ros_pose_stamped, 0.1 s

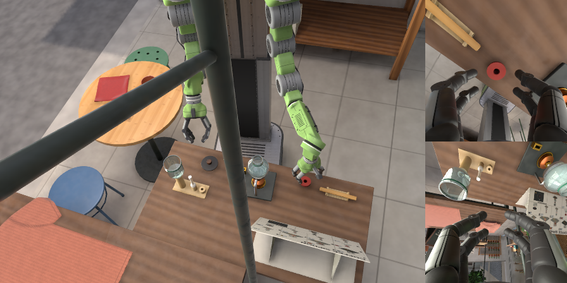R 500 -99 1101, 59 9 -80, -17 99 -1, 30, tips 19 -23 147, 18 23 147, -18 22 146, -18 -23 146. L 475 353 826, 0 0 -100, 50 -87 0, 65, tips 19 40 147, 18 -41 147, -18 -41 147, -18 41 147. Base. Camera 1244 255 2273, -52 -21 -83, -18 98 -13
right_pose: {position: {x: 0.5001, y: -0.0995, z: 1.1007}, orientation: {x: -0.080, y: 0.946, z: 0.023, w: 0.314}}
right_gripper: {position: 0.0300}
right_thumb: {thumb_x: 0.0186, thumb_y: -0.0231, thumb_z: 0.1465}
right_index: {index_x: 0.0184, index_y: 0.0229, index_z: 0.1467}
right_middle: {middle_x: -0.0184, middle_y: 0.0222, middle_z: 0.1463}
right_ring: {ring_x: -0.0184, ring_y: -0.0226, ring_z: 0.1464}
left_pose: {position: {x: 0.4753, y: 0.3530, z: 0.8260}, orientation: {x: 0.966, y: 0.257, z: -0.001, w: 0.002}}
left_gripper: {position: 0.0651}
left_thumb: {thumb_x: 0.0189, thumb_y: 0.0403, thumb_z: 0.1466}
left_index: {index_x: 0.0184, index_y: -0.0408, index_z: 0.1465}
left_middle: {middle_x: -0.0184, middle_y: -0.0408, middle_z: 0.1467}
left_ring: {ring_x: -0.0184, ring_y: 0.0410, ring_z: 0.1468}
base: {forward: 0.0000, left: 0.0000, turn_left: 0.000}

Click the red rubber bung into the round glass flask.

right_pose: {position: {x: 0.5002, y: -0.0992, z: 1.1007}, orientation: {x: -0.080, y: 0.946, z: 0.024, w: 0.314}}
right_gripper: {position: 0.0299}
right_thumb: {thumb_x: 0.0186, thumb_y: -0.0232, thumb_z: 0.1465}
right_index: {index_x: 0.0184, index_y: 0.0229, index_z: 0.1466}
right_middle: {middle_x: -0.0184, middle_y: 0.0225, middle_z: 0.1463}
right_ring: {ring_x: -0.0184, ring_y: -0.0229, ring_z: 0.1465}
left_pose: {position: {x: 0.4740, y: 0.3516, z: 0.8062}, orientation: {x: 0.965, y: 0.261, z: -0.002, w: 0.002}}
left_gripper: {position: 0.0655}
left_thumb: {thumb_x: 0.0189, thumb_y: 0.0405, thumb_z: 0.1466}
left_index: {index_x: 0.0184, index_y: -0.0411, index_z: 0.1465}
left_middle: {middle_x: -0.0184, middle_y: -0.0411, middle_z: 0.1467}
left_ring: {ring_x: -0.0184, ring_y: 0.0413, ring_z: 0.1468}
base: {forward: 0.0002, left: -0.0002, turn_left: 0.000}
